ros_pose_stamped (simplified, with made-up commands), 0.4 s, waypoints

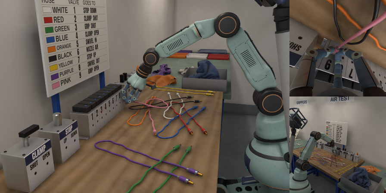R 621 47 51, 50 1 -87, -2 100 0, 4, tips 0 -18 145, 5 5 145, -5 4 145. Base. Camera 179 1203 461, 28 -91 -30, -96 -29 -1
pose: {position: {x: 0.6209, y: 0.0466, z: 0.0513}, orientation: {x: -0.011, y: 0.966, z: 0.000, w: 0.258}}
gripper: {position: 0.0044}
thumb: {thumb_x: 0.0000, thumb_y: -0.0176, thumb_z: 0.1445}
index: {index_x: 0.0047, index_y: 0.0046, index_z: 0.1446}
middle: {middle_x: -0.0049, middle_y: 0.0042, middle_z: 0.1449}
base: {forward: 0.0000, left: 0.0000, turn_left: 0.000}

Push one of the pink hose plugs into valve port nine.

pose: {position: {x: 0.6259, y: 0.0473, z: 0.0512}, orientation: {x: -0.012, y: 0.966, z: 0.001, w: 0.259}}
gripper: {position: 0.0293}
thumb: {thumb_x: 0.0000, thumb_y: 0.0074, thumb_z: 0.1294}
index: {index_x: -0.0261, index_y: -0.0155, index_z: 0.1137}
middle: {middle_x: 0.0261, middle_y: -0.0149, middle_z: 0.1129}
base: {forward: -0.0001, left: 0.0000, turn_left: 0.000}
